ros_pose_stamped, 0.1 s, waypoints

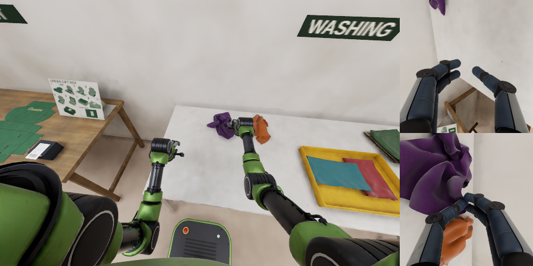R 803 -146 114, 85 12 -51, 51 7 86, 0, tips 0 -7 146, 12 5 147, -12 4 147. L 540 220 126, 74 -8 -66, -66 7 -75, 21, tips 0 19 146, 12 -19 147, -12 -18 147. Base. Head 8 52. Camera 109 11 861, 61 9 -79, 14 -99 0
right_pose: {position: {x: 0.8035, y: -0.1456, z: 0.1137}, orientation: {x: 0.571, y: 0.656, z: 0.372, w: 0.326}}
right_gripper: {position: 0.0000}
right_thumb: {thumb_x: 0.0000, thumb_y: -0.0066, thumb_z: 0.1456}
right_index: {index_x: 0.0115, index_y: 0.0046, index_z: 0.1474}
right_middle: {middle_x: -0.0115, middle_y: 0.0035, middle_z: 0.1471}
left_pose: {position: {x: 0.5404, y: 0.2200, z: 0.1256}, orientation: {x: -0.611, y: 0.677, z: -0.304, w: 0.275}}
left_gripper: {position: 0.0207}
left_thumb: {thumb_x: 0.0000, thumb_y: 0.0194, thumb_z: 0.1456}
left_index: {index_x: 0.0115, index_y: -0.0186, index_z: 0.1469}
left_middle: {middle_x: -0.0115, middle_y: -0.0182, middle_z: 0.1469}
base: {forward: 0.0000, left: 0.0000, turn_left: 0.000}
head: {pan: 0.140, tilt: 0.907}

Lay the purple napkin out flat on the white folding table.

right_pose: {position: {x: 0.7895, y: -0.1308, z: 0.1720}, orientation: {x: 0.567, y: 0.653, z: 0.378, w: 0.331}}
right_gripper: {position: 0.0004}
right_thumb: {thumb_x: 0.0000, thumb_y: 0.0081, thumb_z: 0.1388}
right_index: {index_x: 0.0115, index_y: -0.0088, index_z: 0.1412}
right_middle: {middle_x: -0.0115, middle_y: -0.0092, middle_z: 0.1412}
left_pose: {position: {x: 0.5397, y: 0.2198, z: 0.1261}, orientation: {x: -0.612, y: 0.678, z: -0.301, w: 0.273}}
left_gripper: {position: 0.0206}
left_thumb: {thumb_x: 0.0000, thumb_y: 0.0196, thumb_z: 0.1460}
left_index: {index_x: 0.0115, index_y: -0.0184, index_z: 0.1461}
left_middle: {middle_x: -0.0115, middle_y: -0.0183, middle_z: 0.1475}
base: {forward: -0.0008, left: -0.0003, turn_left: 0.000}
head: {pan: 0.145, tilt: 0.906}
